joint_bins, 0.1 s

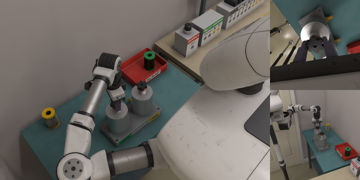R joints -68 93 78 130 80 97 46, 601 17 203, 0 0 -100, 94 -34 0, 40. Torso joints 670. Base. Camera 63 400 1091, 46 -42 -78, -71 -70 -4

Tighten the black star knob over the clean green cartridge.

128 125 127 128 129 131 169 70 128 128 128 128
